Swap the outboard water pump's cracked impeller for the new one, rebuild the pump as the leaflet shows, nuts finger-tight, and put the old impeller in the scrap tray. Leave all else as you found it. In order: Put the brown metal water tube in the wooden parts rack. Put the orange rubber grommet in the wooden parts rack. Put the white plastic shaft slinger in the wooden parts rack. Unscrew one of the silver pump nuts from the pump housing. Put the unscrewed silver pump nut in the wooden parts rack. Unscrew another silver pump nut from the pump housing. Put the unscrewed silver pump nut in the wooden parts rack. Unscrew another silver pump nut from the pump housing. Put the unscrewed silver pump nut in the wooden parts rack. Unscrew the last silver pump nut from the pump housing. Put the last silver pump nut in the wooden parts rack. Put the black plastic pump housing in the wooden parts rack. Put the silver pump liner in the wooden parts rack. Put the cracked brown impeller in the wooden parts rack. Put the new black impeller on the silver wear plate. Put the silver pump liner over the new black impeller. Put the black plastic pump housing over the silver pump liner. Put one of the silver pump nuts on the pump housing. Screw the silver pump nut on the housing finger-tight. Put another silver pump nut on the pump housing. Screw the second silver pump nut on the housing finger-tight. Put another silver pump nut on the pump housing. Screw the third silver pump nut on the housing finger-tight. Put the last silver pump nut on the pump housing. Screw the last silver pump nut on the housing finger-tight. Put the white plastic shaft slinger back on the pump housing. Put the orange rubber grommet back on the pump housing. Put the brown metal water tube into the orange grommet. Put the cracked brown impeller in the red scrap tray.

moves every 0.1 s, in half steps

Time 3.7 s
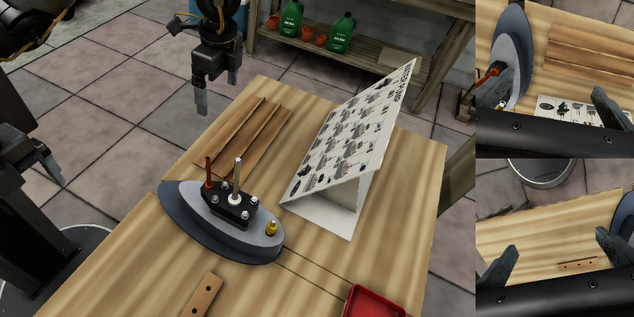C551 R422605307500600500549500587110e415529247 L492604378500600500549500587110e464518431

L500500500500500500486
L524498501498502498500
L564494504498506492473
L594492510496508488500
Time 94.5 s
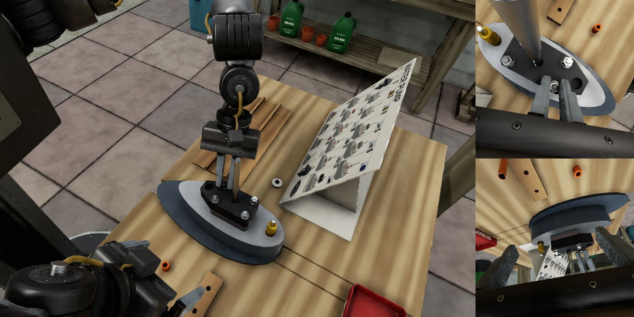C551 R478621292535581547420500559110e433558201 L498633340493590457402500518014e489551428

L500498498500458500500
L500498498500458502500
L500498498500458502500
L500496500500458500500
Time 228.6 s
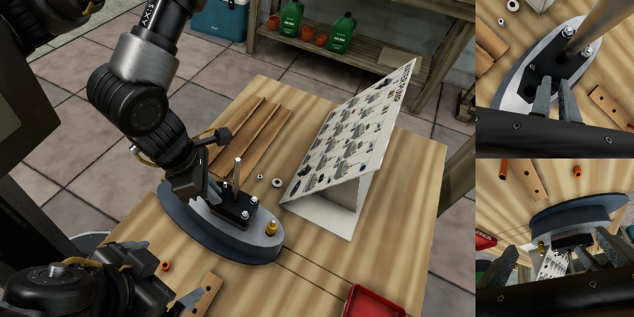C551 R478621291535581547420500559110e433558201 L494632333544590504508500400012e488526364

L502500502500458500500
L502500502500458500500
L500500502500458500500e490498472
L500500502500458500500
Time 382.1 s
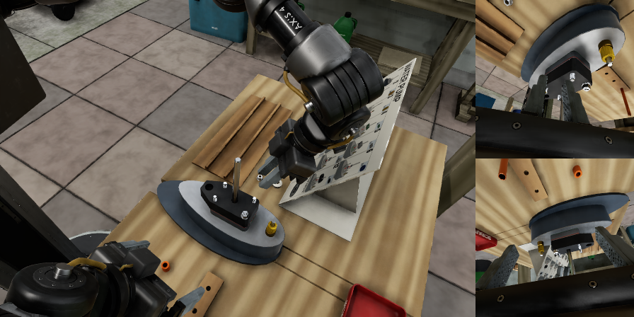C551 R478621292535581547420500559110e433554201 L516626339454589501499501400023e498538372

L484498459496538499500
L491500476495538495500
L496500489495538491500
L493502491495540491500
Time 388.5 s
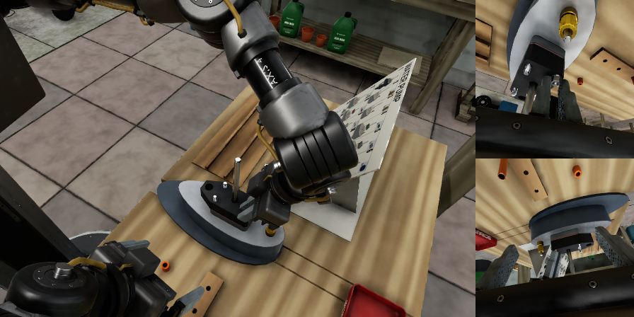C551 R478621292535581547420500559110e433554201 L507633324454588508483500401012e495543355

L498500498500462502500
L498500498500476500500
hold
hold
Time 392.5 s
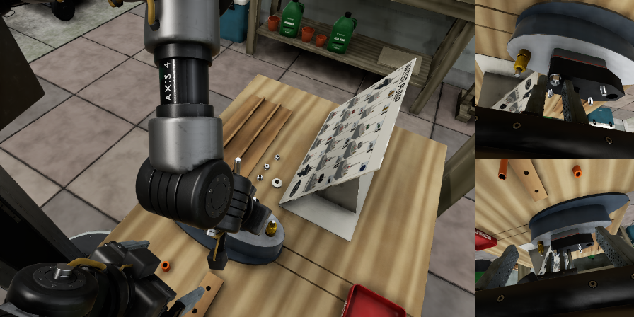C551 R478621292535581547420500559110e433553201 L509633325523588541413500549022e484528339

hold
hold
L500500500500500500478
hold
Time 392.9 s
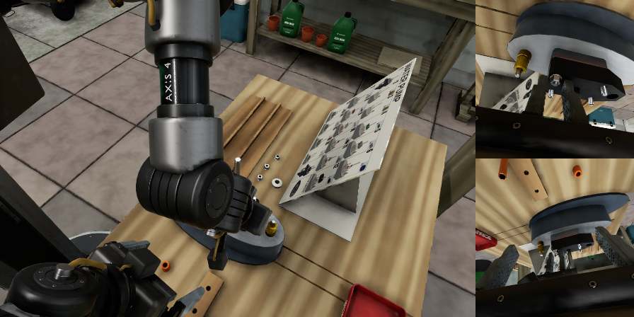C551 R478621292535581547420500559110e433553201 L509633325523588541413500549022e484528338

hold
hold
hold
hold
L500500502500492500500
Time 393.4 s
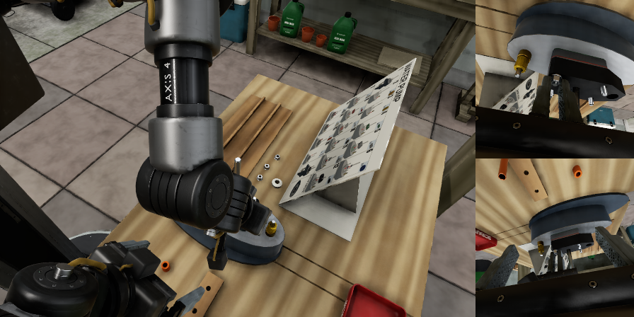C551 R478621292535581547420500559110e433553201 L509633325523588541413500549012e484528338

L498500502500476500500
L497500504500462500500
L497500504500458500500
L498500502500458500500
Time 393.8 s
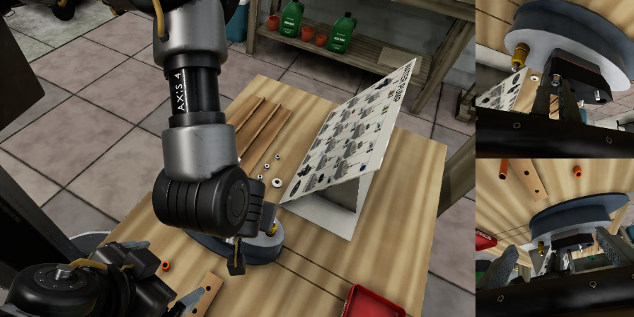C551 R478621292535581547420500559110e433553201 L509633325511588545403500525012e485531338

L498500502500458498500
L498500502500458498500
L498500502500458500500
L498502502500458500500
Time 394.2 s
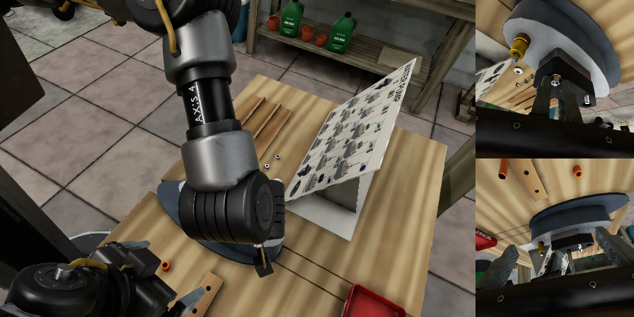C551 R478621292535581547420500559110e433553201 L508633325498588547400500496012e485535337

L498502502500458500500
L498502502500458500500e499516496
L496500499500458500500
L496500499500458500500e500510498
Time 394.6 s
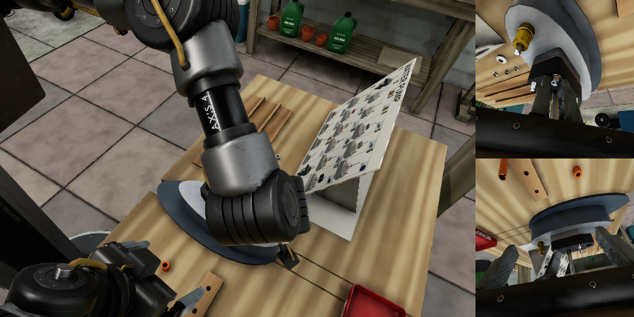C551 R478621292535581547420500559110e433554201 L508633325484588544406500466012e485539336

L496502499500458500500
L496502499500458500500e502510502
L496502499500458500500
L496502499500458500500e504504511
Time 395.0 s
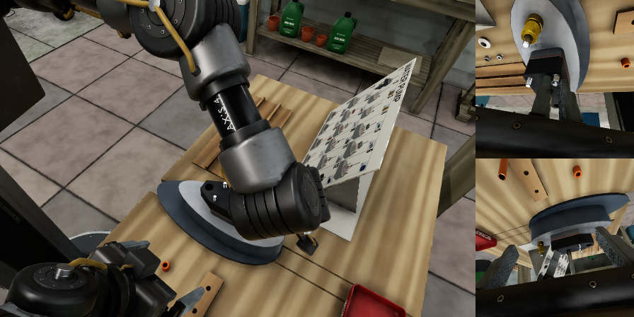C551 R478621292535581547420500559110e433554201 L508633325472588537420500440012e486541337

L496500497500458500500
L498502498500458500500e509502518
L498502498500458500500
L498502498500458500500
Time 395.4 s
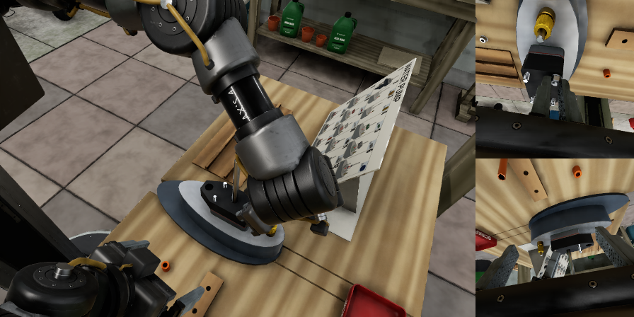C551 R478621292535581547420500559110e433554201 L508633324462588528441500419012e488542340

L498502498500458500500e519502535
L498502498500458500500
L498502498500458500500
L498502498500458500500
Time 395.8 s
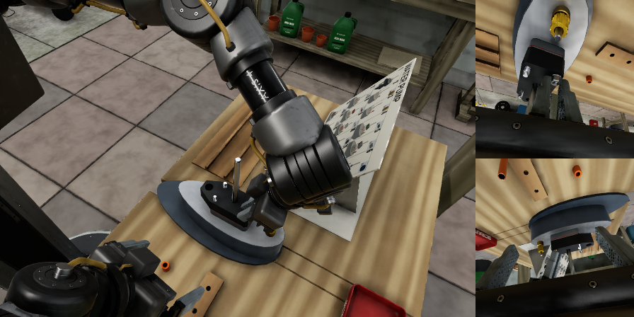C551 R478621292535581547420500559110e433553201 L507633324456588515468500405012e492543348

L498502498500458500500e522500556
L499502496500458500500
L499502496498458500500
L499502496498468500500
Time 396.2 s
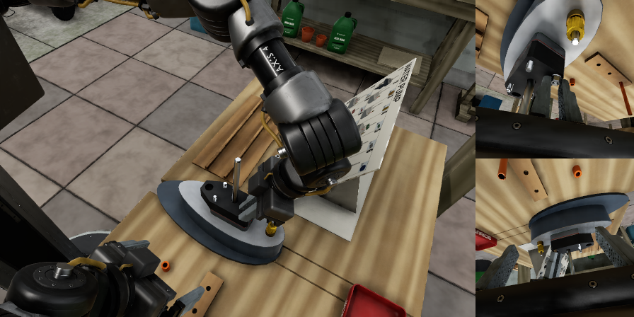C551 R478621292535581547420500559110e433553201 L507633324454589502497500400012e496543359

L498502498498484502500
hold
L498502498500500500500
hold
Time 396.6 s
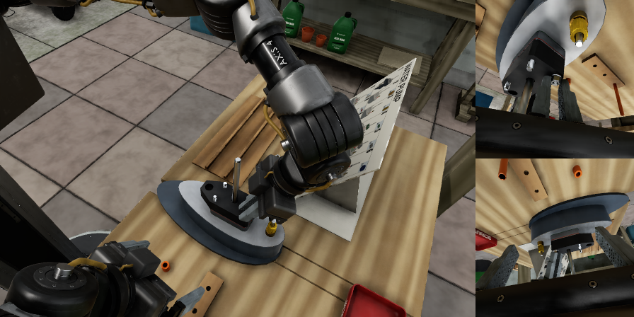C551 R478621292535581547420500559110e433553201 L507633324453588500501500400012e497544363

hold
L498502498500500500514
L498502498500500500510
hold
hold
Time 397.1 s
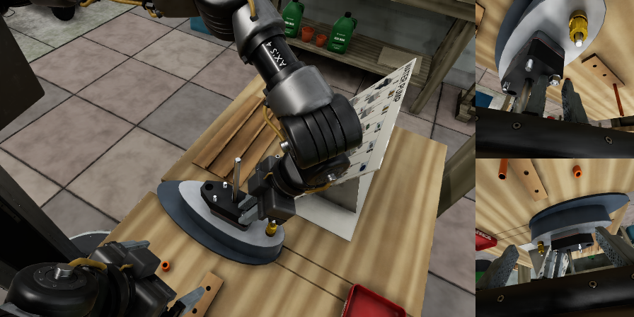C551 R478621292535581547420500559110e433553201 L507633323453588500501500400022e497544363

L502500500500504500500
L502500502500518500500
L500500502500532500500
L498498500500540500500
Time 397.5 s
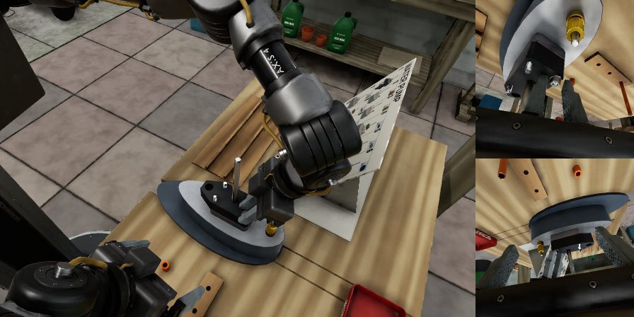C551 R478621292535581547420500559110e433553201 L507633324453588505490500400022e495544358

L500498500500544500500
L500500502500542500500
L499500504500542500500
L499498504500542500500
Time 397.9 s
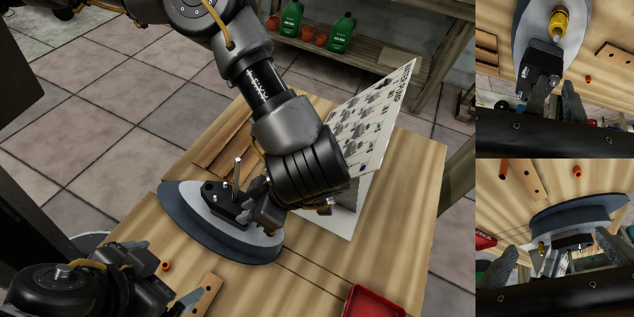C551 R478621292535581547420500559110e433553201 L507633324456588518462500408022e491542347

L500498502500544500500
L500500502500544500500
L500500500500542498500
L502498502500542498500
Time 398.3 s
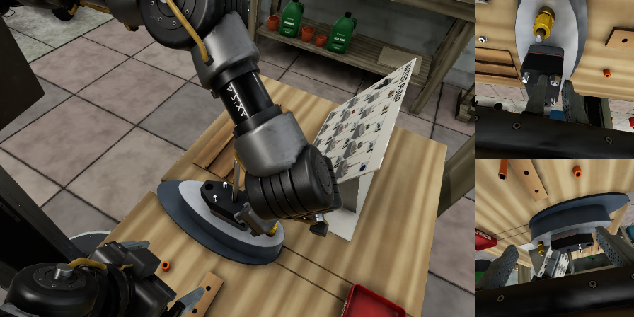C551 R478621292535581547420500559110e433553201 L507633324464588530435500424022e487539340

L502498502500542500500
L502498502500542500500
L500500502500542500500
L502500502500542500500
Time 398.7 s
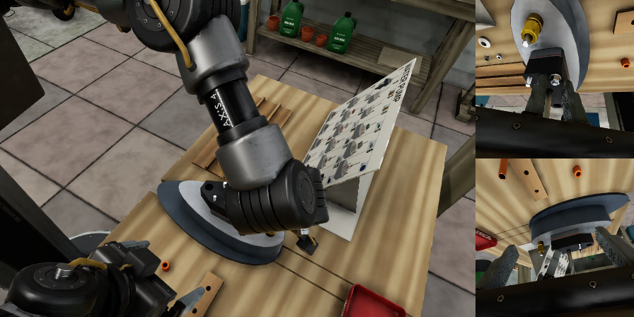C551 R478621292535581547420500559110e433553201 L508633325474588539416500446022e485538336

L502500500500542500500
L502498500500540500500
L500498502500542500500e498488500
L500500502500542500500
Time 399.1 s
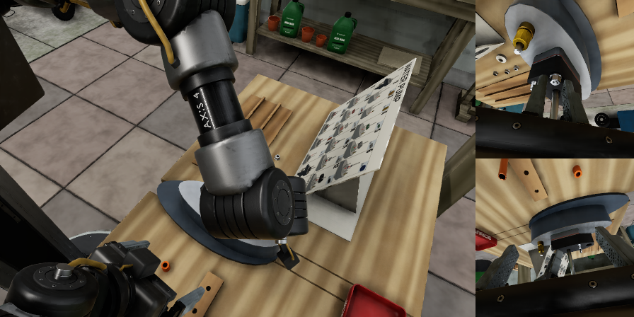C551 R478621292535581547420500559110e433553201 L508633325487588545404500473022e483535335

L502500500500542500500e499490504
L502500500500542498500e503492507
L502500500500542500500
L502500500500542500500
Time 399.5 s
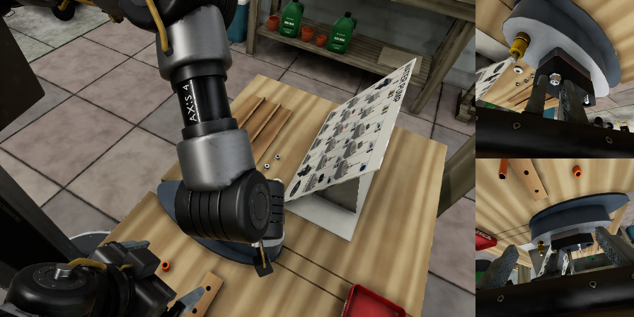C551 R478621292535581548420500559110e433553201 L508633325501588547400500503022e484533336

L502502498500542500500
L502500498500542500500e506492513
L502500498500542500500
L502500500500540500500
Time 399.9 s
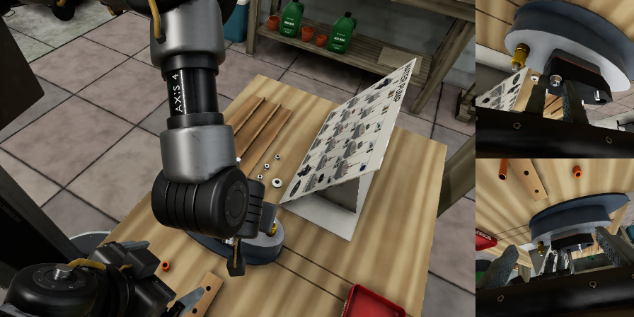C551 R478621292535581547420500559110e433553201 L509633325515588544405500532022e484531338

L502500502500538500500
L500500502500524500500
L500500500500510500500
hold
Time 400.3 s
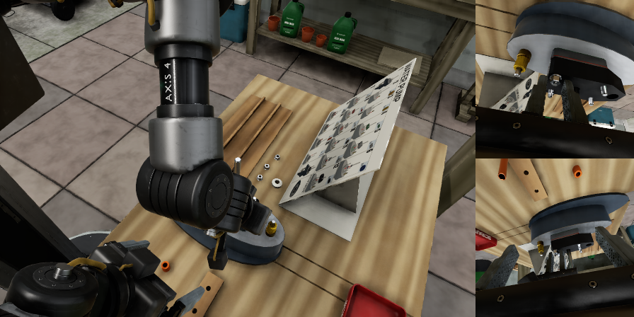C551 R478621292535581547420500559110e433553201 L509633325523588541413500549022e484528338

L500500500
hold
L498498500500500500478
hold
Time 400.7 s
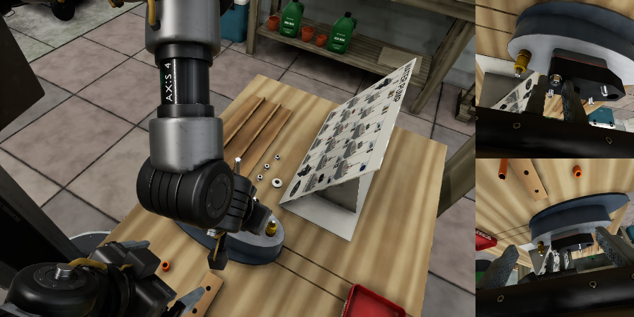C551 R478621292535581547420500559110e433553201 L509633325523588541413500549022e484528339

L500500500
hold
hold
hold
L500502502500492500500
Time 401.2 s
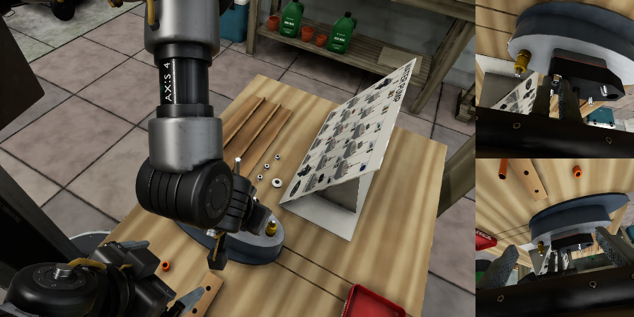C551 R478621292535581547420500559110e433553201 L509633325523588541413500549012e484528338

L500502502500476500500
L498502502500462500500
L498502502500458500500
L498500502500458500500
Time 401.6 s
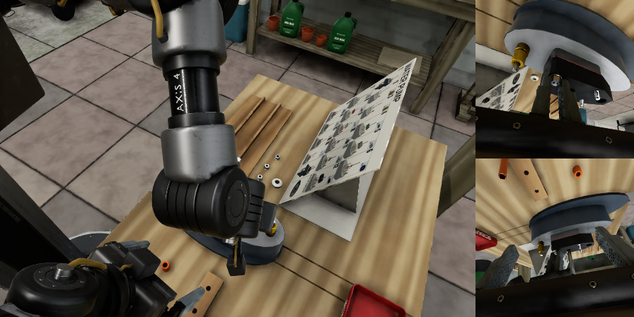C551 R478621292535581547420500559110e433553201 L509633325512588546403500525012e485531338

L498500502500458500500
L498500502500458498500
L498502502500458498500
L498502502500456500500
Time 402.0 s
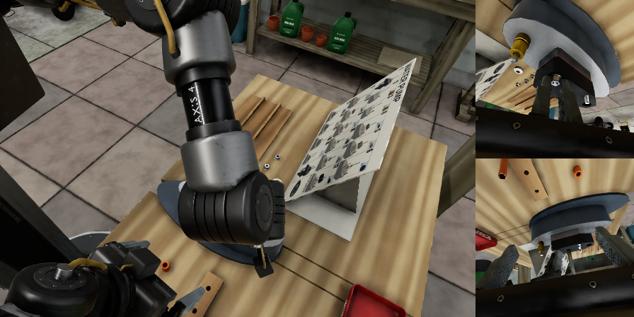C551 R478621292535581547420500559110e433553201 L508633325498588547400500496012e485536337

L498502502500458500500
L498502502500458500500e500514498
L496500501500458500500
L496500501500458500500e502510500
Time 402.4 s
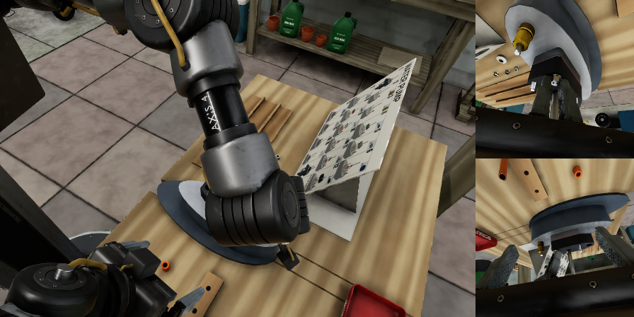C551 R478621292535581547420500559110e433554201 L508633325484588544406500466012e485539336

L496500501500458498500e502506502
L496500501500458500500
L496500499500458500500e503510507
L496502499500456500500
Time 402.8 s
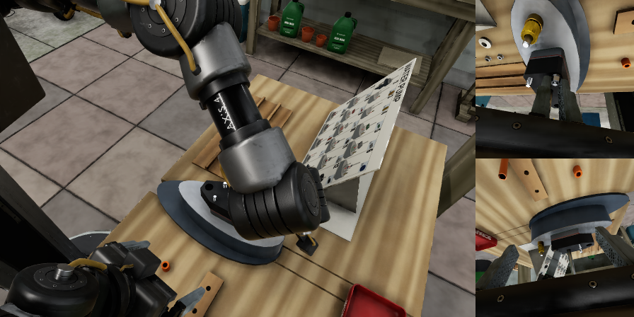C551 R478621292535581547420500559110e433554201 L508633325472588537420500440012e486541337

L496502499500456500500e508508515
L496502499500458500500
L496502499500460500500e512502524
L498502498500458500500
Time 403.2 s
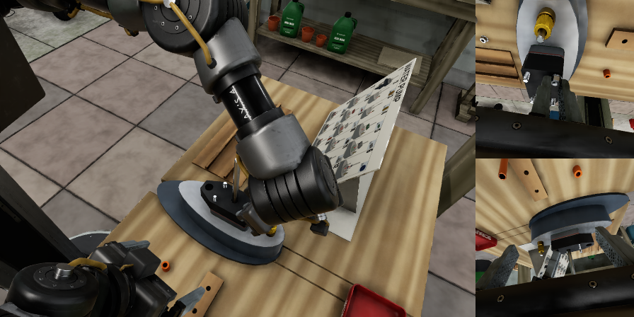C551 R478621292535581547420500559110e433554201 L508633324462588528441500419012e488542341

L498502500500458500500e517502533
L498502498500458500500
L498502498500458502500
L498502498500458502500
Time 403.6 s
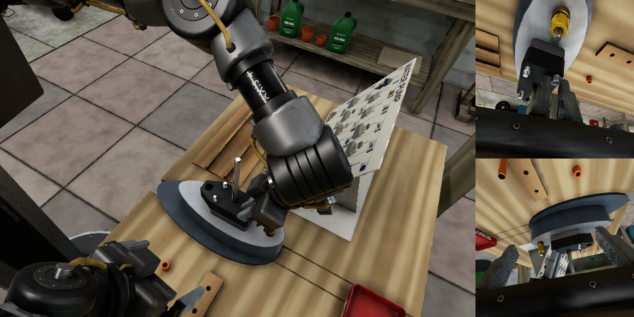C551 R478621292535581547420500559110e433553201 L508633324455588515468500405012e491543348

L499502496500458500500e522498556
L497502495500458500500
L499502496498458500500
L499502496498466500500
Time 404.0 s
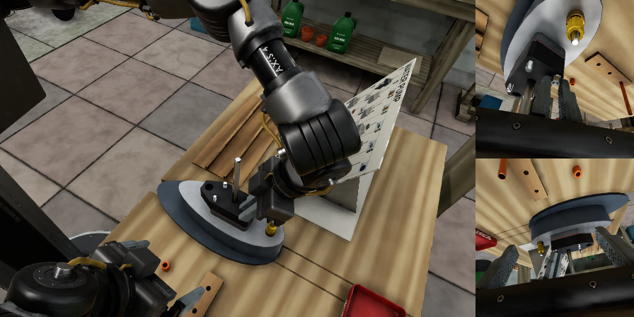C551 R478621292535581547420500559110e433554201 L507633324453588502497500400012e496543359

hold
L499502496
hold
hold
L499502496500500500514
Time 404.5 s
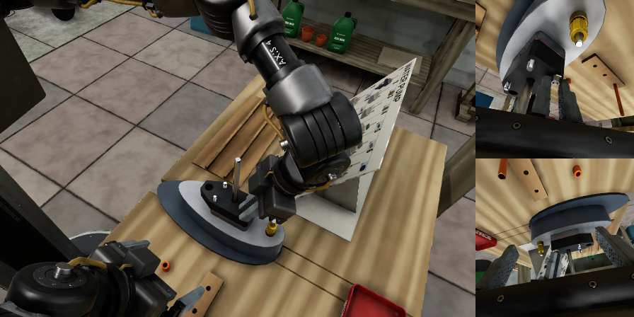C551 R478621292535581547420500559110e433554201 L507633324453588500501500400012e497544363

L499502496500500500510
hold
hold
L500498500500504500500
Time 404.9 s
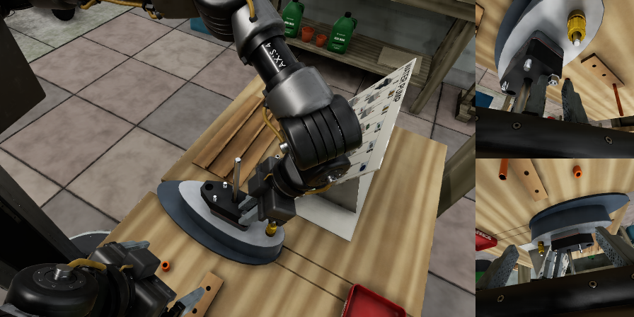C551 R478621291535581547420500559110e433554201 L507633323453588500501500400022e497544363

L500498502500518500500
L499500504500532500500
L500500502500540500500
L500500500500542500500
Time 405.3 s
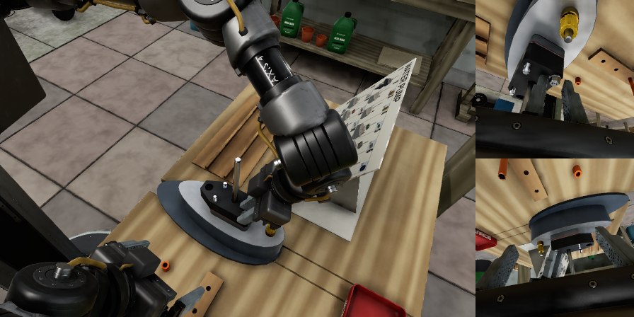C551 R478621292535581547420500559110e433554201 L507633324454588510479500402022e494543355

L500500502500544500500
L499500504500542500500
L499500504500542500500
L500500502500542500500
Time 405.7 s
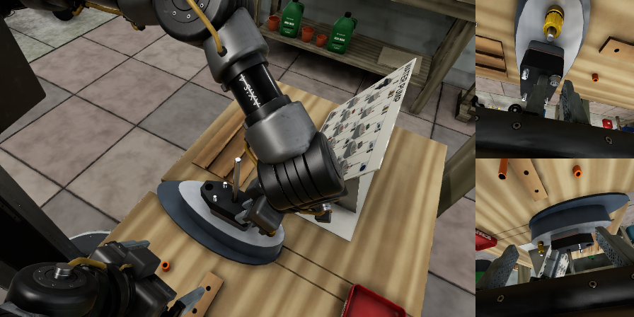C551 R478621292535581547420500559110e433554201 L507633324459588523451500413022e490541345

L500500500500542500500
L502498502500542498500
L502498502500542498500
L502500502500542500500
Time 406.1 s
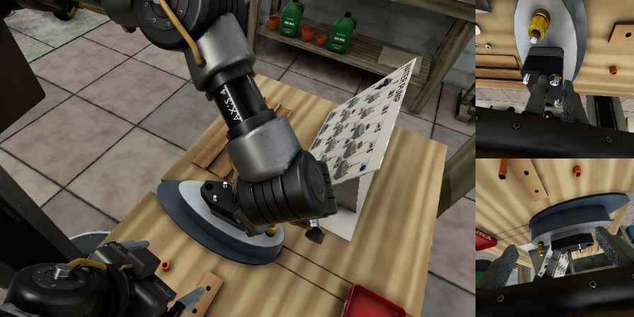C551 R478621292535581547420500559110e433554201 L508633324468588534428500431022e487539339

L502500502500542500500
L502500502500542500500
L502500500500542500500
L502500500500544500500
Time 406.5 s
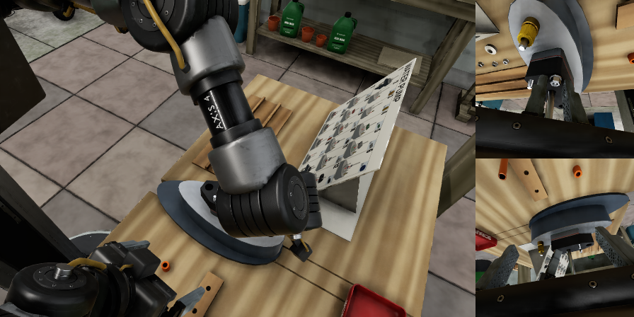C551 R478621292535581547420500559110e433554201 L508633325479588542410500456022e484538336

L500498500500542500500
L500498502500542500500e498486500
L500498502500542500500
L502500502500542500500e501490504
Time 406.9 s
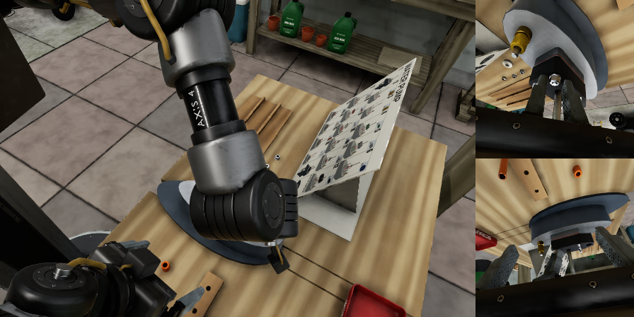C551 R478621292535581547420500559110e433554201 L508633325493588546401500485022e483535335

L502498500500540500500e503492507
L502498500500540500500
L502498500500542500500
L500500500500544500500e501482506
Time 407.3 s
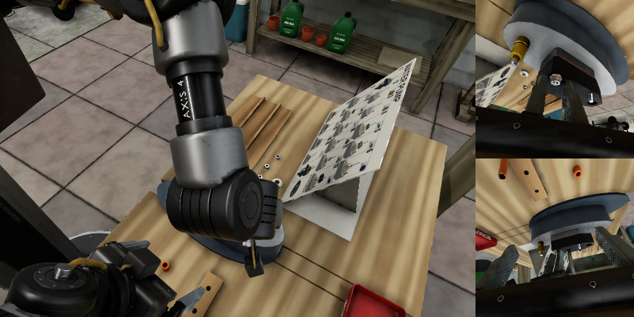C551 R478621292535581547420500559110e433554201 L509633325506588547401500514022e484532336

L500500498500542500500e506492513
L500500498500542500500
L500502500500542500500
L500500500500540500500
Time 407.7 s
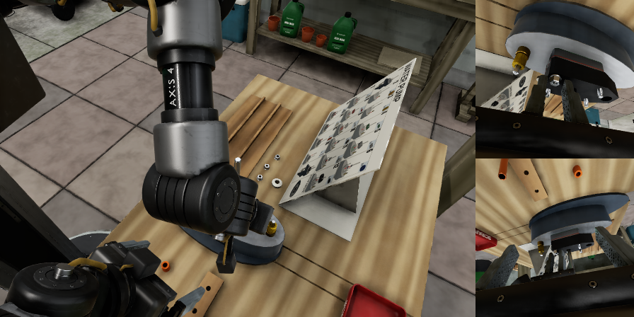C551 R478621292535581547420500559110e433554201 L509633325520588543410500543022e484529338

L500500500500526500500
hold
hold
hold
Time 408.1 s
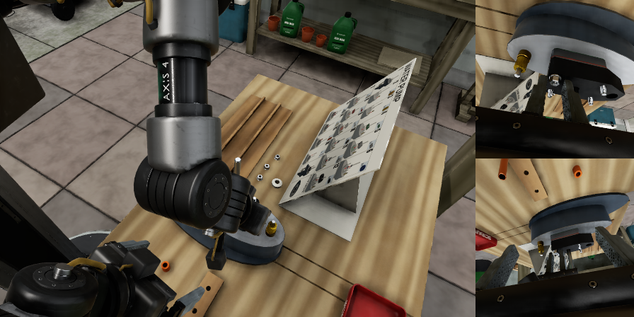C551 R478621292535581547420500559110e433554201 L509633325523588541413500550022e484528338

L500500500500498500478
hold
hold
hold
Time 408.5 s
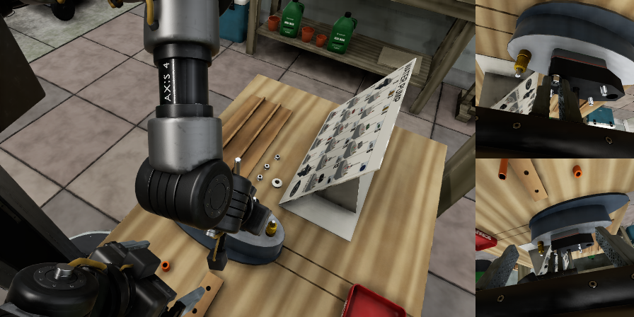C551 R478621292535581547420500559110e433554201 L509633325523588541413500549012e484528338

L498500502500492500500
L498500502500476500500
L498498502500462500500
L498498502500458500500
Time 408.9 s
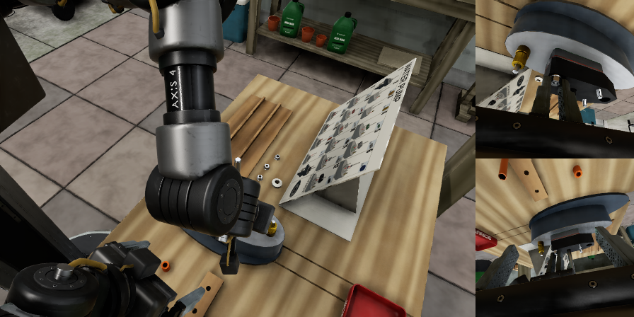C551 R478621292535581547420500559110e433554201 L509633325515588545405500532012e484530338

L498498502500458500500
L498498502500458500500
L498498502500458498500
L497500504500458498500
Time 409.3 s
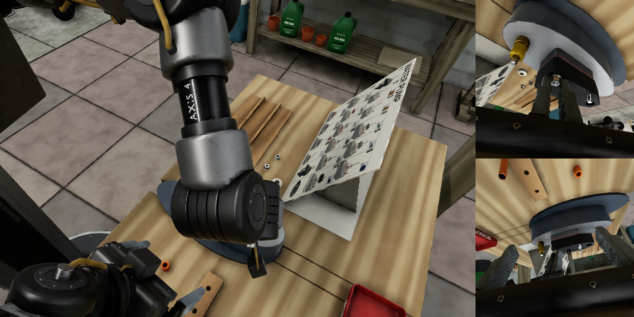C551 R478621292535581547420500559110e433554201 L509633325501588547400500503012e485534337

L497500504500458498500
L497500504500458500500
L497500504500458500500e501514496
L498500502500458500500
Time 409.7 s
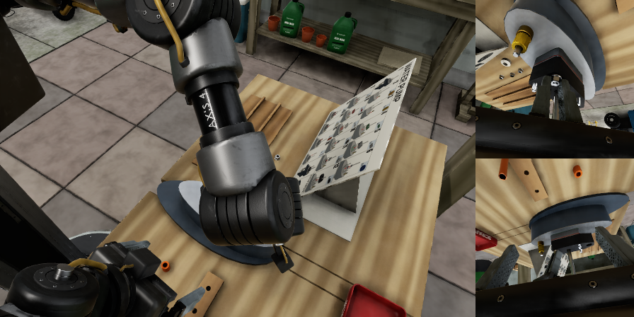C551 R478621292535581548420500559110e433553201 L508633325487588545404500473012e485538337

L498500502500458500500
L498500502500458500500e498508498
L498500502500458500500
L498500500502458498500
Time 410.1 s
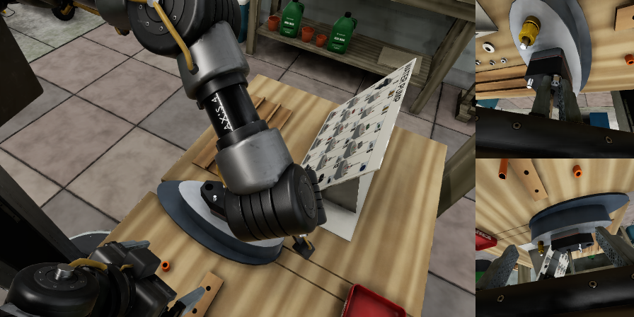C551 R478621292535581548420500559110e433553201 L508633325474588539416499446012e485540336

L498500500502458500500e505510507
L498502500500458500500
L498502500500460500500e515502523
L498502500500458500500
